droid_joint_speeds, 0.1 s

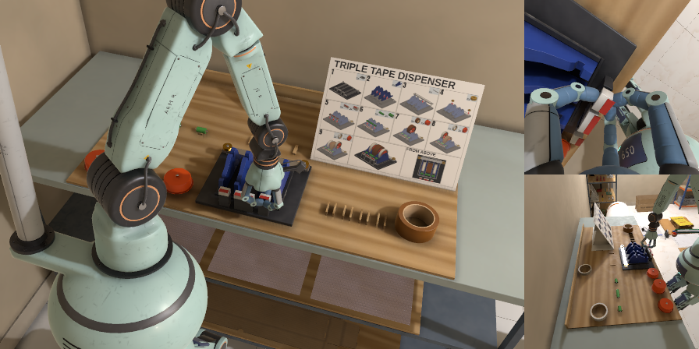R joints 36 21 137 16 17 127, 250 -195 70, 0 0 -100, -100 -4 0, 11, tips 0 -27 132, 7 2 132, -6 1 132. Torso joints 280. Base. Camera -612 -445 1035, 69 21 -69, 32 -95 3

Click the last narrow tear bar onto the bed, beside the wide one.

[0.00, 0.00, 0.00, 0.00, 0.00, 0.00, 1.00, 0.000, 0.000, 0.000, 0.000, 0.000, 0.000, 0.000, 0.000, 0.000, 0.000, 0.000, 0.000, 0.00]
